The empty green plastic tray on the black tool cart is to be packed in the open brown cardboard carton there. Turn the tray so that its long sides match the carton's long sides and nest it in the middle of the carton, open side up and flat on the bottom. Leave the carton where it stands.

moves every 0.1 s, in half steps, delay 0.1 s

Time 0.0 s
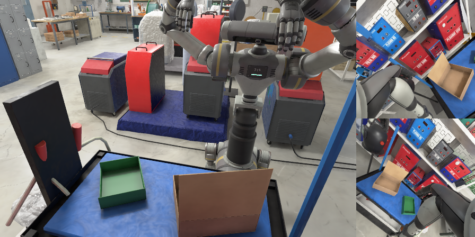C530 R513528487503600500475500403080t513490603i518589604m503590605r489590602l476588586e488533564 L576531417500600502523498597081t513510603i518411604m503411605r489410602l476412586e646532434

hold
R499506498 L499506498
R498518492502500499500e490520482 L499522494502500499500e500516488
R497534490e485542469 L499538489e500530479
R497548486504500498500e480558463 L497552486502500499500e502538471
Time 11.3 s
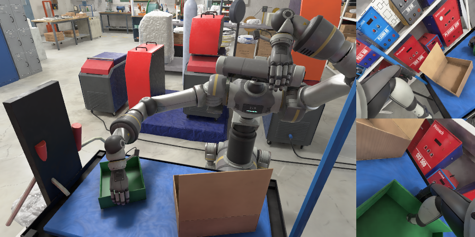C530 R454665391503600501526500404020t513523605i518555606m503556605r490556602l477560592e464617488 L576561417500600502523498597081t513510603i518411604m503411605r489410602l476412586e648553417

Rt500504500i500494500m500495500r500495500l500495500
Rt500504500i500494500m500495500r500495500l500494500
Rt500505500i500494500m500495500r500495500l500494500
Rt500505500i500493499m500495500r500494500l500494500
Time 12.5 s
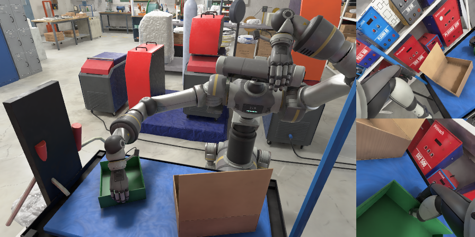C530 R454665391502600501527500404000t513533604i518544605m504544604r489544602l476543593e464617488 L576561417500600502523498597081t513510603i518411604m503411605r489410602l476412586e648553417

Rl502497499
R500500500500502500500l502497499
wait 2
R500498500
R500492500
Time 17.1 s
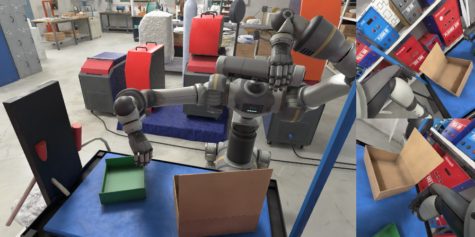C530 R476625398502600503560501420000t511539601i519541605m503542605r489541602l477543591e464606486 L576561417500600502523498597081t513510603i518411604m503411605r489410602l476412586e648553418

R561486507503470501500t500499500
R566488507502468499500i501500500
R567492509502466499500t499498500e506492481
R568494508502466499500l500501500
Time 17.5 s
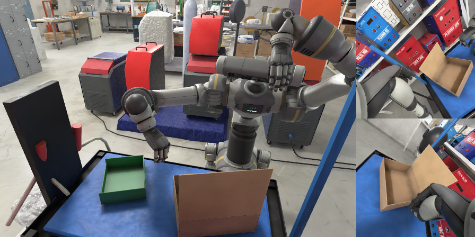C530 R490622400501600505577503436000t511539601i520541605m503542605r489542602l477544591e465605483 L576561417500600502523498597081t513510603i518411604m503411605r489410602l476412586e648553418

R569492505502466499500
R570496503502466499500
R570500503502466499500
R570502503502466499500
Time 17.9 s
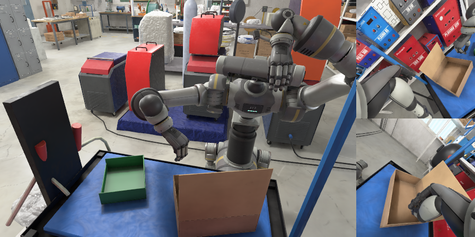C530 R507621402499600506592503461000t511539601i520541605m503542605r489542602l477545591e467605475 L576561417500600502523498597081t513510603i518411604m503411605r489410602l476412586e648553418

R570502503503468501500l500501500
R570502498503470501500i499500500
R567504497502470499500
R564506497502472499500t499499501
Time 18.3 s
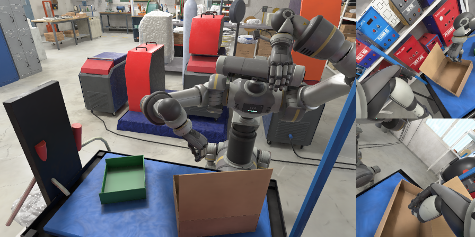C530 R519622402497600507598504481000t511538601i520541605m503542605r489542602l477546591e470605468 L576561417500600502523498597081t513510603i518411604m503411605r489410602l476412586e648553418

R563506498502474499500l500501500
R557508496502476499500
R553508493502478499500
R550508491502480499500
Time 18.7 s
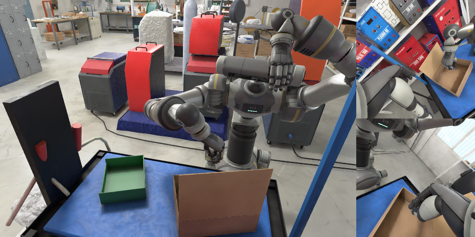C530 R532623402497600508600503501000t511539601i519541605m503542605r489542602l477547591e476606459 L576561417500600502523498597081t513510603i518411604m503411605r489410602l476412586e648553418

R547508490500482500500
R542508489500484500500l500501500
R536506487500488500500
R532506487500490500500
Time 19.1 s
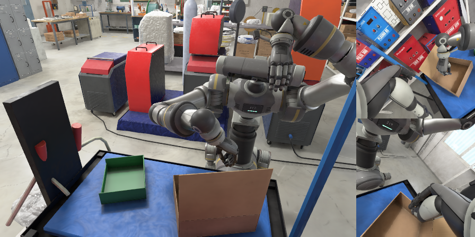C530 R542625399496600508599503514000t511539601i519541605m503542605r489542602l477547591e482606451 L576561417500600502523498597081t513510603i518411604m503411605r489410602l476412586e648553418

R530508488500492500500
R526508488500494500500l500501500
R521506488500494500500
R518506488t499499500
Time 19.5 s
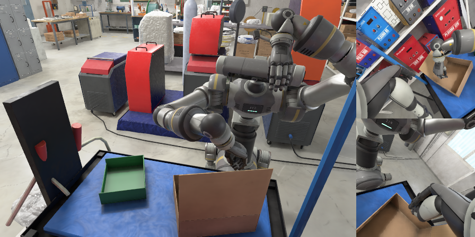C530 R548626397495600508598503519000t511539601i519541605m503542605r489542602l477548591e487607446 L576561417500600502523498597081t513510603i518411604m503411605r489410602l476412586e648553418

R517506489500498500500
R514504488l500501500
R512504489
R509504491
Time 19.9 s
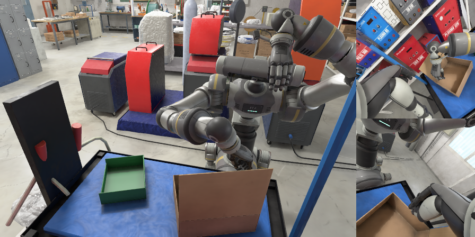C530 R551627394495600508598503521000t511539601i519541605m503542605r489542602l477549591e490607443 L576561417500600502523498597081t513510603i518411604m503411605r489410602l476412586e648553418

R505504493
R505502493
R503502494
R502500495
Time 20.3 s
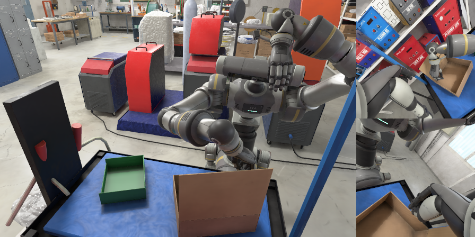C530 R552628392495600508598503521000t511539601i519541605m503542605r489542602l477550591e492607441 L576561417500600502523498597081t513510603i518411604m503411605r489410602l476412586e648553418

hold
hold
R500500500
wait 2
R498500501t499497501i501502501m500502500r500502500l500502501
R496500500t499488502i501509503m500508501r500508501l500507501
R490500503t499479502i501518502m500518502r499517501l500511501
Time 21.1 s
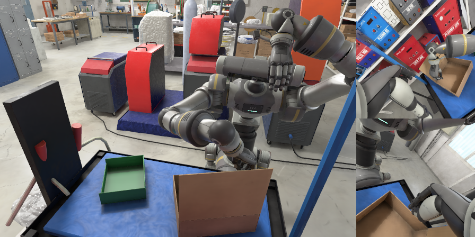C530 R552628392495600508598503521000t511539601i520542605m503542605r489542602l477550592e492607441 L576561417500600502523498597081t513510603i518411604m503411605r489410602l476412586e648553418

R487500505500502500500t500479501i500517500m500517500r500514500
R483498507500504500500t501487500i499514499m500512499r501508499l501508499
R480498509500506500500i499509499r501507500l500505499
R474498510501506502500t501499501i499504499
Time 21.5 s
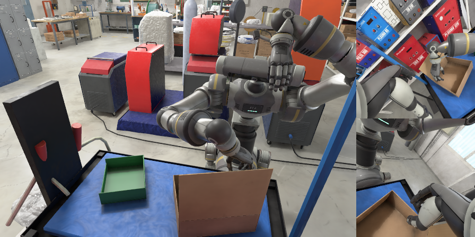C530 R550628393495600508598503520030t511517603i520559607m503561606r489557602l477561592e490607443 L576561417500600502523498597081t513510603i518411604m503411605r489410602l476412586e648553418

R469498510501506502500i499500499r500504500l500501500e478492521
R464498509500508500500i499499499
R460498511500510500500
R454500512501512502500t501501500i499500499m501500500
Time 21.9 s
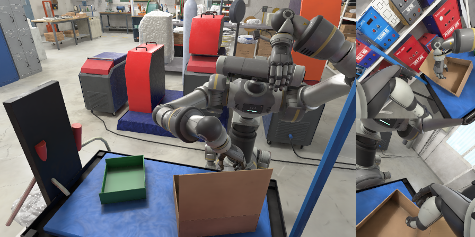C530 R543628395495600508599504514034t511516604i519563606m503563605r490563602l477564592e485606447 L576561417500600502523498597081t513510603i518411604m503411605r489410602l476412586e648553418

R448500510501514502500
R443502508501516502500
R438502511502518504500
R432500510500520504500
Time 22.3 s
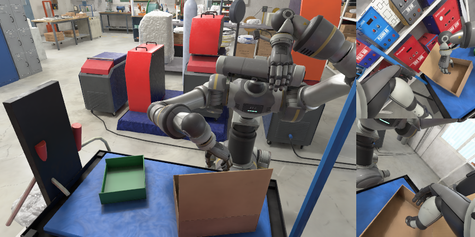C530 R532628397495599509600505504033t512516604i518562605m504563605r490563602l477564592e479607454 L576561417500600502523498597081t513510603i518411604m503411605r489410602l476412586e648553418

R431500508499522503500
R429500507501524502500
R426502506502526504500
R422502504501528506500
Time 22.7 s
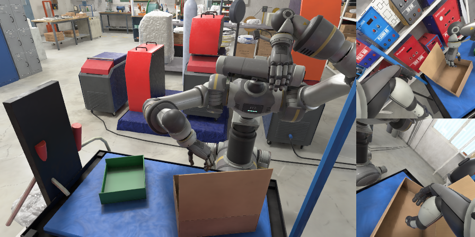C530 R518628399494599511599507487033t512516604i518563605m504563605r490563602l477564592e473606463 L576561417500600502523498597081t513510603i518411604m503411605r489410602l476412586e648553418

R421502502500528504500
R421504502502530504500
R422508504502532504500
R423510501501534506500
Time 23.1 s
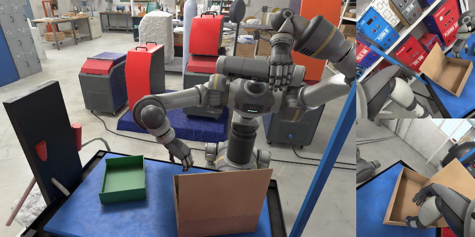C530 R501628400494599513593510466033t512516604i518563605m504563605r490563602l477564592e469606471 L576561417500600502523498597081t513510603i518411604m503411605r489410602l476412586e648553418

R426510498501536506500
R429512496500536504500
R429516496500534504500
R431518495501534506500
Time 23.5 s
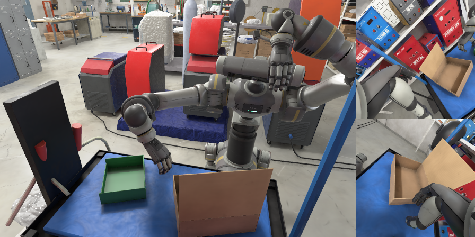C530 R485631399494599516581514443033t512516604i518563605m504563605r490563602l477564592e467606477 L576561417500600502523498597081t513510603i518411604m503411605r489410602l476412586e648553418

R437520493501536506500
R444520494500534504500
R448522497500532504500
R451524495500532504500
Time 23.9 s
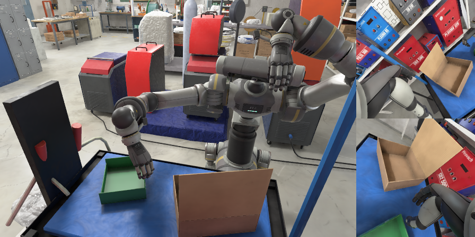C530 R470636398496598518560517422033t512516604i518563605m504563605r490563602l477564592e465607480 L576561417500600502523498597081t513510603i518411604m503411605r489410602l476412586e648553418

R457526492502530504500
R462528493502528504500e498498505
R468528495500526504500
R471526498500524504500
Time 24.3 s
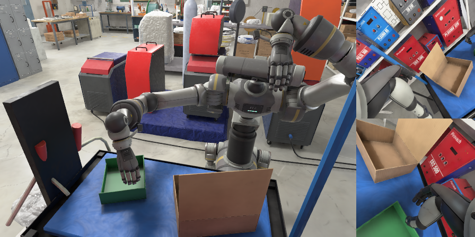C530 R462641396497598520543519412033t512516604i518563605m504563605r490563602l477564592e465607481 L576561417500600502523498597081t513510603i518411604m503411605r489410602l476412586e648553418

R478528498500520504500
R483530498500518504500
R487532501501516502500
R488532500500512500500
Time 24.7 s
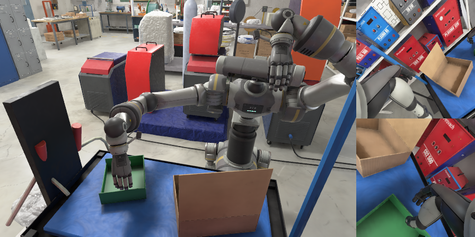C530 R456647395497598521527521406033t512516604i518563605m504563605r490563602l477564592e465609482 L576561417500600502523498597081t513510603i518411604m503411605r489410602l476412586e648553418

R492530498500508500500
R493528499
R495530498
R496528500
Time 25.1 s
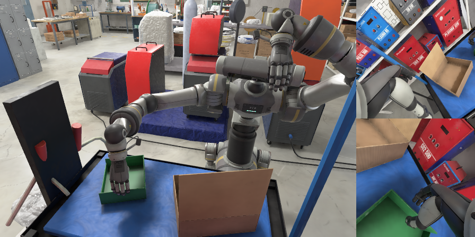C530 R454654395499598521521521405033t512516604i518563605m504563605r490563602l477564592e465611483 L576561417500600502523498597081t513510603i518411604m503411605r489410602l476412586e648553418

R498526501
R500524500
R500522500
R499520498
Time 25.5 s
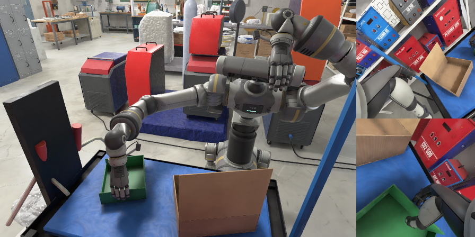C530 R454660395499598521521521405033t512516604i518563605m504563605r490563602l477564592e465613483 L576561417500600502523498597081t513510603i518411604m503411605r489410602l476412586e648553418

R499518498
R501516497
R502514499
R500512500
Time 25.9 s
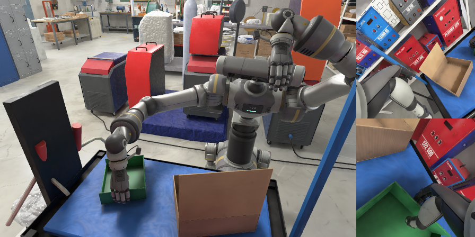C530 R454664395499598521521521405033t512516604i518563605m504563605r490563602l477564592e465614482 L576561417500600502523498597081t513510603i518411604m503411605r489410602l476412586e648553418

R498508501
R500506500
hold
hold
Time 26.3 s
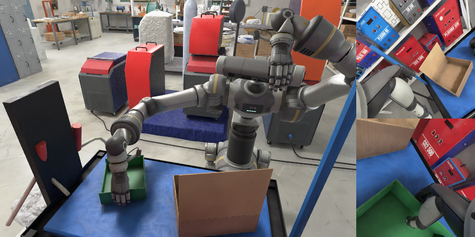C530 R454666395499598521521521405033t512516604i518563605m504563605r490563602l477564592e465615482 L576561417500600502523498597081t513510603i518411604m503411605r489410602l476412586e648553418

hold
Rt500503500i500497500m500496500r500497500l500497500
R501500497t500504500i500496500m500495500r500495500l500495500
Ri500496500m500495500r500495500l500495500
Rt500503500i500496500m500495500r500495500l500495500
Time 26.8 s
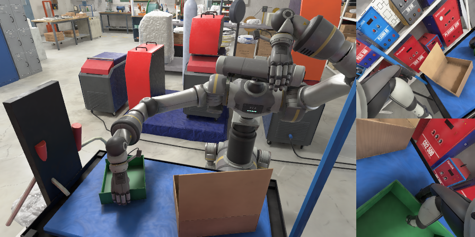C530 R454666394499598521521521405027t512519604i518560605m504559605r490559602l477561592e465615482 L576561417500600502523498597081t513510603i518411604m503411605r489410602l476412586e648553418

Rt500503500i500496500m500495500r500495500l500495500
Rt500503500i500496500m500495500r500495500l500495500
Rt500503500i500496500m500495500r500495500l500495500
Rt500504500i500496500m500495500r500495500l500495500
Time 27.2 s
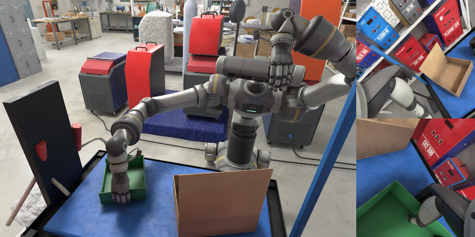C530 R454666394499598521521521405018t512522604i518555605m504553605r490553602l477555592e465615482 L576561417500600502523498597081t513510603i518411604m503411605r489410602l476412586e648553418

Ri500496500m500495500r500495500l500495500
Rt500504500i500496500m500495500r500495500l500495500
Rt500504500i500496500r500495500l500495500
Rt500504500i500495500m500500499r500495500l500495500
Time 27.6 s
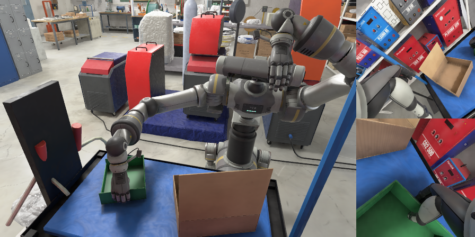C530 R454666394499598521521521405009t512527604i518550605m504548606r490547602l477548592e465615482 L576561417500600502523498597081t513510603i518411604m503411605r489410602l476412586e648553418

Rt500504500i500495500r500496500
Rt500504500i500495500r500499500
Rt500504500i500501500
Rt500501500i500498499r500499499l500499500
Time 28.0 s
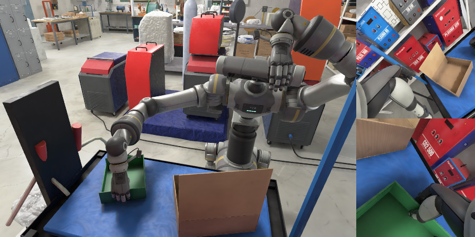C530 R454666394499598521521521405004t513531605i518546606m504548605r489544603l476544592e465615482 L576561417500600502523498597081t513510603i518411604m503411605r489410602l476412586e648553418

Rt501509496i499493497m500498499r500498499
Rt502517493i499488496m500496498r500497499
Rt502521491i499487495m500495498r501497499
Rr501497499
Ri499487494m500497499r501496498l501499500
R500498500
R500494500
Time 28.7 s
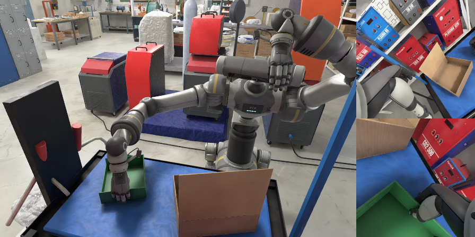C530 R454666394499598521521521405000t513533604i519545606m504545604r490543602l477543592e465615482 L576561417500600502523498597081t513510603i518411604m503411605r489410602l476412586e648553418

R500490500r500497499
R500484500
R500482500
R500480500
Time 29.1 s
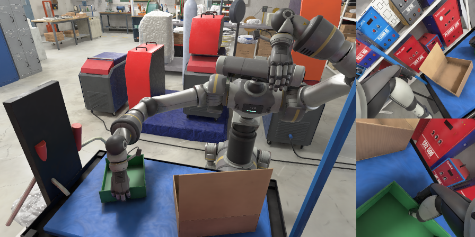C530 R454664394499598521521521405000t514532604i520544605m504545604r489543602l477542592e465614482 L576561417500600502523498597081t513510603i518411604m503411605r489410602l476412586e648553418

R500478500
R500480500
R502484499
R502490499
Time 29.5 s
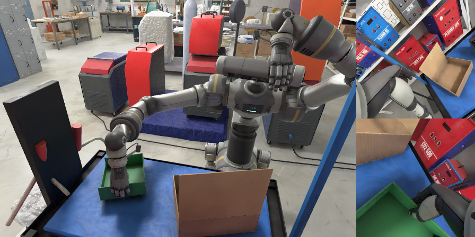C530 R454660394499598521521521404000t514532604i520544605m504545604r489543602l477542592e465613482 L576561417500600502523498597081t513510603i518411604m503411605r489410602l476412586e648553418

R500494500
hold
hold
R501498502503500501500
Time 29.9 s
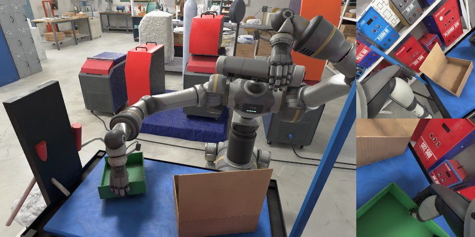C530 R454658394499598521521520404000t514532604i520544605m504545604r489543602l477542592e465613482 L576561417500600502523498597081t513510603i518411604m503411605r489410602l476412586e648553418

Ri496486494r501496498
R502500499
hold
hold
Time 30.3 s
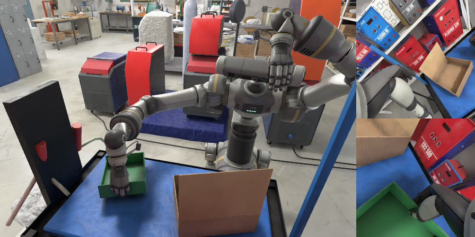C530 R454658394498598521521521405000t513532604i518545606m504545604r489542602l477542592e465612482 L576561417500600502523498597081t513510603i518411604m503411605r489410602l476412586e648553418

Rr500498499
hold
hold
hold
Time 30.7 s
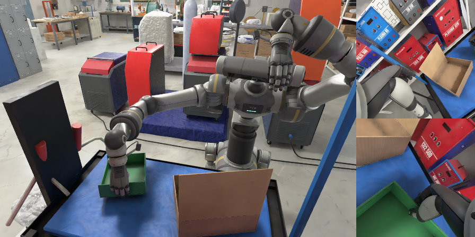C530 R454658394498598521521521405000t513532604i518545606m504545604r489542602l477542592e465612482 L576561417500600502523498597081t513510603i518411604m503411605r489410602l476412586e648553418

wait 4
Rt500520491
hold
hold
hold
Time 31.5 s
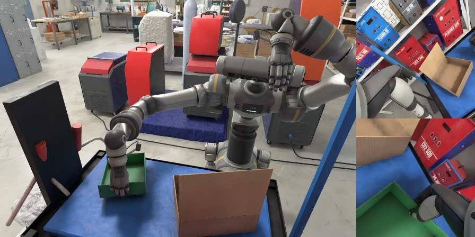C530 R454658394498598521521521405000t513532604i518545606m504545604r489542602l477542592e465612482 L576561417500600502523498597081t513510603i518411604m503411605r489410602l476412586e648553418

hold
R500494500
R500490500
R503480501
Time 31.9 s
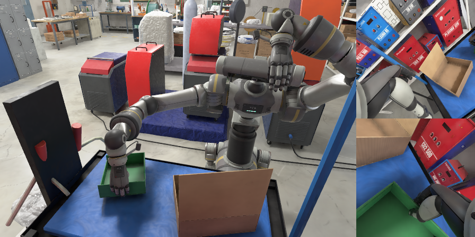C530 R454658394498598521521521405000t513532604i518545606m504545604r489542602l477542592e465612482 L576561417500600502523498597081t513510603i518411604m503411605r489410602l476412586e648553418

R503472501
R505466502
R505462502
R505458502
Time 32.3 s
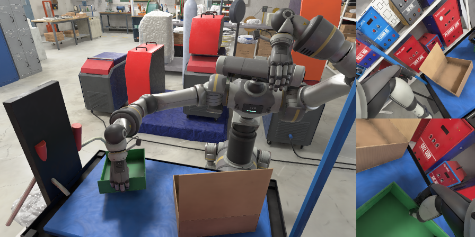C530 R455652395498598521521521405000t513532604i518545606m504545604r489543602l477542592e465611482 L576561417500600502523498597081t513510603i518411604m503411605r489410602l476412586e648553418

R507456501
R507458501
R506462499
R504466500
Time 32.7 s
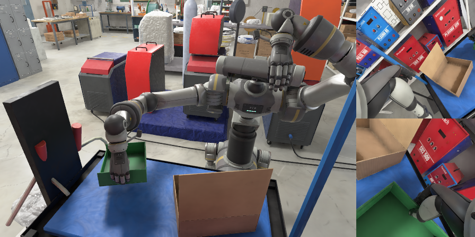C530 R456642395498598521521521405000t513532604i518545606m504545604r489543602l477542592e465607482 L576561417500600502523498597081t513510603i518411604m503411605r489410602l476412586e648553418

R503470501
R501480502
R500488500
R500494500
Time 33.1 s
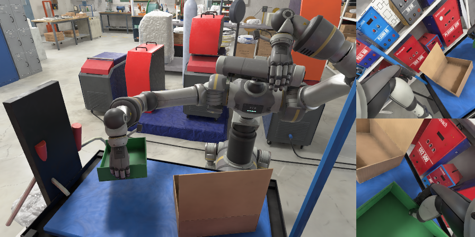C530 R457638395498598521521521405000t513532604i518545606m504545604r489543602l477542592e465606481 L576561417500600502523498597081t513510603i518411604m503411605r489410602l476412586e648553418

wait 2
R501498502
hold
R503496501501498502500
R505496502
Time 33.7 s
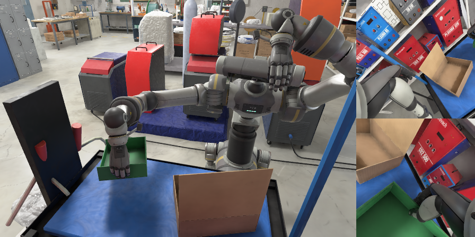C530 R457637395498598521521521405000t513532604i518545606m504545604r489543602l477542592e465606481 L576561417500600502523498597081t513510603i518411604m503411605r489410602l476412586e648553418

R508494502500496500500
R509494504500494500500e498492505
R512492505502494499500
R516490505502492499500
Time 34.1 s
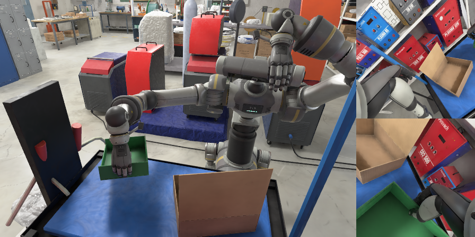C530 R458636396497598521525521405000t513532604i518545606m504545604r489543602l477542592e465605482 L576561417500600502523498597081t513510603i518411604m503411605r489410602l476412586e648553417

R521490505502490499500t499520491m500497499r501498500
R523492505500490500500
R528492505500488500500
R532492505502484499500
